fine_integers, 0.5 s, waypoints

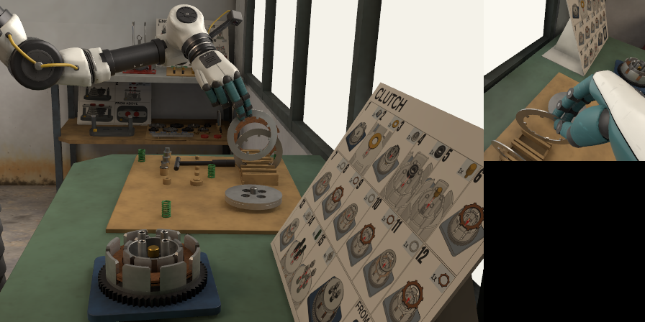R 587 -377 958, 40 -19 -90, -22 -97 10, 0, tips 15 41 124, 23 53 125, 6 52 125, -10 43 56, -22 42 51. Base. Camera 57 -1351 1175, 46 84 -28, 88 -47 4
58681,-37672,95800,29081,-2887,6471,0,1467,4076,12357,2330,5252,12486,578,5198,12493,-992,4300,5561,-2164,4161,5071,0,0,0

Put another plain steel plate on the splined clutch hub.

54619,-41684,96936,29686,3529,1025,0,1692,5627,11737,2198,4577,12223,560,4397,12088,-1005,4336,5542,-2122,4160,5067,8,23,5
